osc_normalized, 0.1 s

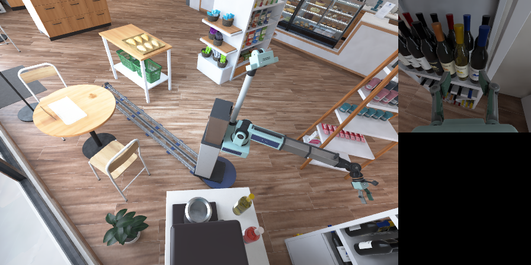R 941 -321 322, 54 -74 -41, -80 -59 1, 60. Base. Camera -171 -1024 1411, -9 62 -78, 96 27 11

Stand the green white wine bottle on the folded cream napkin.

[0.012, -0.004, -0.002, -0.005, -0.002, -0.003, -0.25, 0.000, 0.000, 0.000]
